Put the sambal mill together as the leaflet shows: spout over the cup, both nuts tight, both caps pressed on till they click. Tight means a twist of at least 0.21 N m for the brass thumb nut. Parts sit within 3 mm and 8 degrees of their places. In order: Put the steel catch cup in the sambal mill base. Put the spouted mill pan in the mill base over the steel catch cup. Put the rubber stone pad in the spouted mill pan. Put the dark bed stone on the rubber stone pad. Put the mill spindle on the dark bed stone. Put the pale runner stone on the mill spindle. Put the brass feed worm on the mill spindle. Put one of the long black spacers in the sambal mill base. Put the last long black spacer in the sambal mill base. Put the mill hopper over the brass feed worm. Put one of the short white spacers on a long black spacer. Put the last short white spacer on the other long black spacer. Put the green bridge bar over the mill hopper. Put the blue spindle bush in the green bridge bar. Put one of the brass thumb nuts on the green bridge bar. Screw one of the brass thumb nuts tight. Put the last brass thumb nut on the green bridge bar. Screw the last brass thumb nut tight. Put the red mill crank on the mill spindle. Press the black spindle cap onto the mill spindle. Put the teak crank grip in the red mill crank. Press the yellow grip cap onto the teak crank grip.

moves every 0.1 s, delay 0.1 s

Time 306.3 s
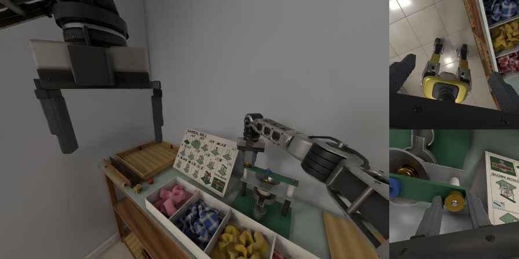C518 R562587387500600500403500523035e578541317 L470521297500600500595500530110e415500265

hold
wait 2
R501501500500508500500
R501501500500518500500
R501501500500533500500
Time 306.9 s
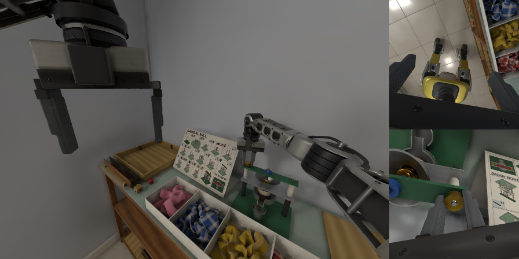C518 R562587387500600500404500528026e578541317 L470521297500600500595500531110e415500265

R501501500500546500500
R501501500500551500500
R501501500500552500500
R501501500500553500500
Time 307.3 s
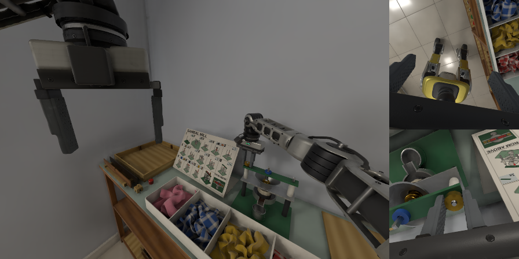C518 R562587387500600500438500579026e578541317 L470521297500600500595500530110e415500265

R501501500500553500500
R501501500500553500500
R501501500500553500500
R501501500500553500500
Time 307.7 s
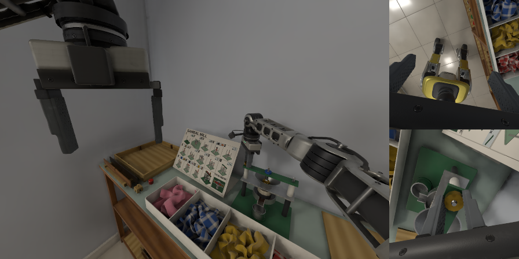C518 R562587387500600500514500599026e577541317 L470521297500600500595500531110e415500265

R501501500500553500500
R501501500500553500500
R501501500500553500500
R501501500500554500500
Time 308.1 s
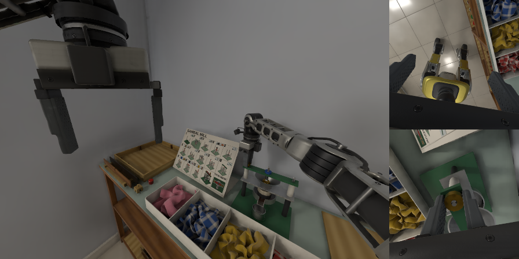C518 R562587387500600500580500559026e577542317 L470521297500600500595500531110e415500265

R500501500500552500500
R500500501500533500500
hold
hold
